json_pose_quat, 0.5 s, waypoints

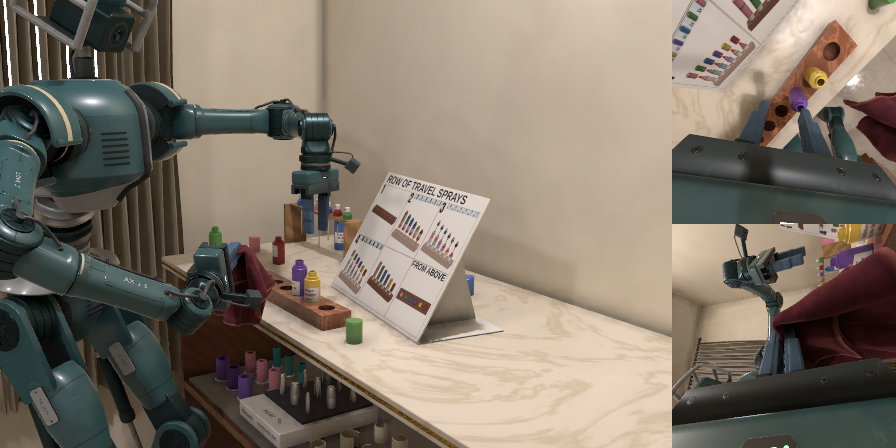R 379 -79 172, -4 97 26, 1 26 -97, 5. L 461 164 175, 2 -4 -100, -31 -95 3, 40. Base. Camera 948 -1338 497, -28 94 -20, 96 28 0
{"right": {"position": [0.379, -0.079, 0.172], "rotation": [0.793, -0.608, -0.017, 0.010], "gripper": 0.005}, "left": {"position": [0.461, 0.164, 0.175], "rotation": [0.018, 0.988, -0.155, 0.011], "gripper": 0.040}, "base": [0.000, 0.000, 0.000]}

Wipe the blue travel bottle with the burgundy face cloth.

{"right": {"rotation": [0.794, -0.607, -0.017, 0.009], "gripper": 0.000}, "left": {"position": [0.431, 0.322, 0.178], "rotation": [0.016, 0.994, 0.104, 0.006]}}
